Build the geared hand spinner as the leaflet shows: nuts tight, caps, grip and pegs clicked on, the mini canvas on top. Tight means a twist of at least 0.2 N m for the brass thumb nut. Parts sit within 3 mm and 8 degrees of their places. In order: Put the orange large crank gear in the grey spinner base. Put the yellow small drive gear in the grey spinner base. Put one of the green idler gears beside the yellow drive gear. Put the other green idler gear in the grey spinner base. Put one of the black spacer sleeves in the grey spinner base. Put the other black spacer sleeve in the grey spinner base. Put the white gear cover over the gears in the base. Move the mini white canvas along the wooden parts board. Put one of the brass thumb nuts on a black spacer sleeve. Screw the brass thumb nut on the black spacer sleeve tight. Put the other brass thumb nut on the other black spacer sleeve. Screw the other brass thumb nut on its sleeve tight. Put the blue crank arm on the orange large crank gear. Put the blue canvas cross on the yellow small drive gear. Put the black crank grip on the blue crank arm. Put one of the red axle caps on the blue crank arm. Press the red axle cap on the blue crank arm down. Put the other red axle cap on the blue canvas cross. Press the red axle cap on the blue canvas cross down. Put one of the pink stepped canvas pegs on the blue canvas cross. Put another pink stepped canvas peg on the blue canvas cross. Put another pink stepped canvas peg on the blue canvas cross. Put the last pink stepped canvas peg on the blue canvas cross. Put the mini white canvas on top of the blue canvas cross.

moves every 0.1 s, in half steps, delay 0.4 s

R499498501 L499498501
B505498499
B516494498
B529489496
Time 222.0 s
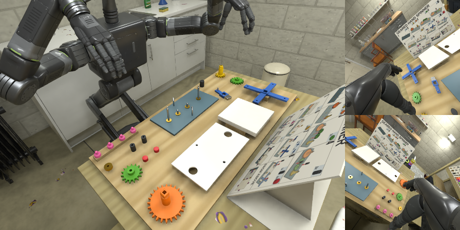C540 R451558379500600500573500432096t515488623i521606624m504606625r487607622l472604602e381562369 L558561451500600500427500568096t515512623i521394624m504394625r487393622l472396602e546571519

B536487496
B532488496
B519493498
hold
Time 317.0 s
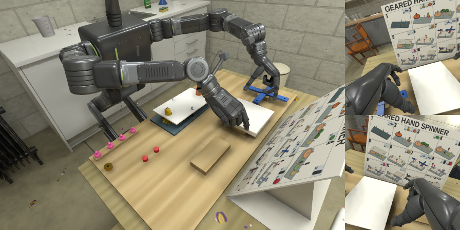C540 R544608369527592528562506422061t515495625i515599625m506544574r490541565l479539560e436558367 L579609406473592472419494558088t515510623i522395624m504419623r490460566l478461559e553565511

Ri501501500m500500503
Rt500498500i503503500m499503518
Rt500495499i506505499m498519539
Rt500494498i507505499m499551545
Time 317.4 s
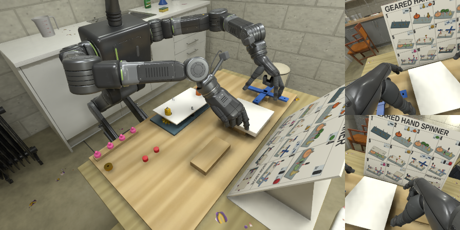C540 R544608369527592528562506422061t515495625i515599625m506544574r490541565l479539560e436558367 L579609406473592472419494558096t515513623i523394624m507394625r490460566l478461559e553565511

Rt500495499i506504499m501554531
Rm502542510
Ri501501500m501519500
hold
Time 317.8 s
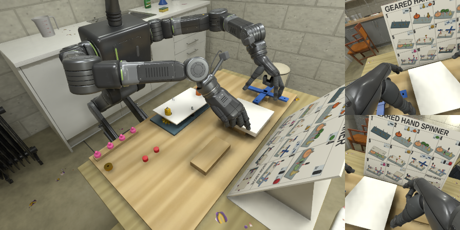C540 R544608369527592528562506422078t515491624i521603625m504563615r490541565l479539560e436558367 L579609406473592472419494558096t515513623i523394624m507394625r490460566l478461559e553565511

hold
hold
hold
hold
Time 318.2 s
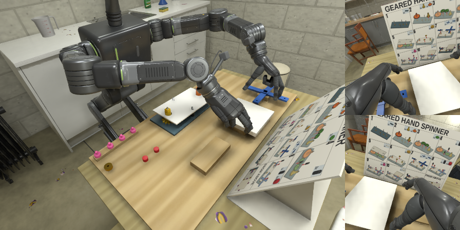C540 R544608369527592528562506422096t515488623i524606624m506606625r490541565l479539560e436558367 L579609406473592472419494558096t515513623i523394624m507394625r490460566l478461559e553565511

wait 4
R501504504t500509501i500496501m500496500 L494502497t500491502i500507501m500504500
R504508507t500514501i500490501m500490500 L491506494t500486502i500513501m500509500
R503510506t500515501i500488500m500488500 L490510493t500485501i500514501m500512500
R500508503t500513500i500492499m500488500 L494508497t500489500i501512500m500512500
R497506500t500513500i500492499m500488500 L497506500t500491500i501511500m500512500
R496508501t500514500i500488500m500488500 L496506501t500489500i500511500m500512500
R496514501t500507500i500487500m500488500 L496514501t500488500i500511500m500512500e500502497
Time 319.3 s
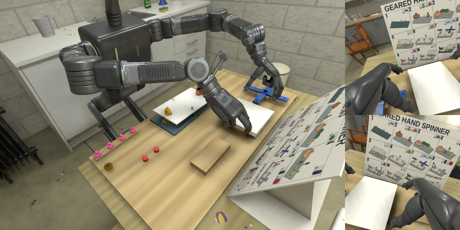C540 R545610369527592528562506422084t515499624i524597626m506599625r490541565l479539560e437558368 L578610405473592472419494558084t515502625i523405626m507400625r490460566l478461559e553566510

R497522500t500504500i500488500m500489500 L497522500t500491500i500505500m500512500e500504497
R497526500t500502500i500495500m500495500 L497528500t500498500i500504500m500505500
R497526500t500502500i500496500m500496500 L497526500t500498500i500502500m500504500
R497524500t500499500i500499500m500499500 L497524500t500498499i500503499m500502499
